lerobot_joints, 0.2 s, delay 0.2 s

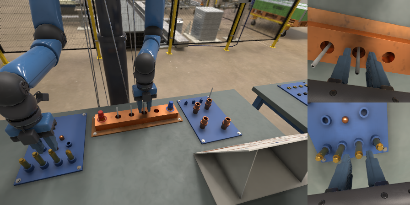R joints 4 22 74 0 -96 -4, 570 -247 104, 0 0 -100, -1 100 0, 28. L joints -20 -1 97 0 -96 21, 411 97 59, 0 0 -100, -1 100 0, 30. Torso joints 845. Base. Camera 912 -15 539, -72 22 -65, 25 97 5
{"right_j1.pos": 3.7, "right_j2.pos": 22.2, "right_j3.pos": 74.1, "right_j4.pos": 0.2, "right_j5.pos": -96.4, "right_j6.pos": -4.4, "right_grip.pos": 29, "left_j1.pos": -19.8, "left_j2.pos": -0.9, "left_j3.pos": 96.6, "left_j4.pos": -0.1, "left_j5.pos": -95.6, "left_j6.pos": 20.6, "left_grip.pos": 32, "t1.pos": 844.9, "forward.pos": 0.0, "left.pos": 0.0, "turn_left.pos": 0.0}

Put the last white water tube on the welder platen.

{"right_j1.pos": 3.7, "right_j2.pos": 22.1, "right_j3.pos": 74.3, "right_j4.pos": 0.2, "right_j5.pos": -96.4, "right_j6.pos": -4.4, "right_grip.pos": 29, "left_j1.pos": -20.6, "left_j2.pos": -3.5, "left_j3.pos": 103.1, "left_j4.pos": -0.1, "left_j5.pos": -99.5, "left_j6.pos": 21.3, "left_grip.pos": 32, "t1.pos": 845.0, "forward.pos": 0.0, "left.pos": 0.0, "turn_left.pos": 0.0}
